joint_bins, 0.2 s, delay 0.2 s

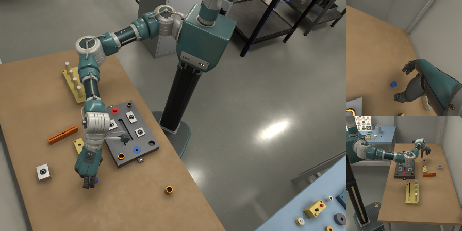R joints 74 37 -79 78 59 -56 31, 695 -130 89, 0 0 -100, 97 24 0, 69, tips 16 4 126, 23 88 126, 6 87 125, -10 41 66, -22 39 60. Torso joints 730. Base. Camera 934 80 980, -58 -4 -81, -37 91 21

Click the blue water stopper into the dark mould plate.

128 127 123 127 128 133 131 112 128 134 128 128 125 128 128 125 128 128 128 128 128 128 128 128 128 128 128
